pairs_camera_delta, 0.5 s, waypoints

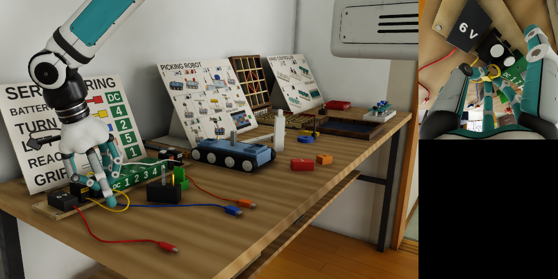R -226 86 798, 22 87 45, 71 -46 53, 15, tips 0 -16 146, 93 -31 143, 10 12 146, -9 12 146, -93 -30 143. Base. Camera 342, 0 -97 -26

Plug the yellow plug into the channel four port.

position x=-17 y=-25 z=-17 rotation rx=-4.2 ry=-27.7 rz=-4.9 grip=-14 thumb thumb_x=+0 thumb_y=+5 thumb_z=-2 index index_x=+0 index_y=+0 index_z=+0 middle middle_x=-1 middle_y=-4 middle_z=-2 ring ring_x=+1 ring_y=-4 ring_z=-2 little little_x=+0 little_y=+0 little_z=+0 | base forward=+0 left=+0 turn_left=+0.0
